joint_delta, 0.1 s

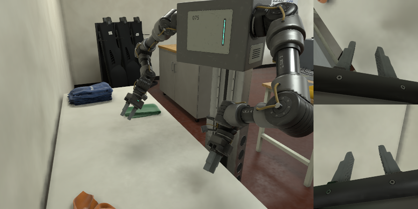R joints -29 62 -39 126 30 -41 -44, 310 -390 937, 67 0 -74, 74 0 67, 50. L joints 52 28 -119 122 -55 -93 80, 348 188 911, 65 0 -76, -76 0 -65, 40. Torso joints 940. Base. Camera 960 555 1446, -64 -68 -36, -72 69 -2

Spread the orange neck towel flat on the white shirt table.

R501500500500499500501500 L500500500499500501500500 B500500500
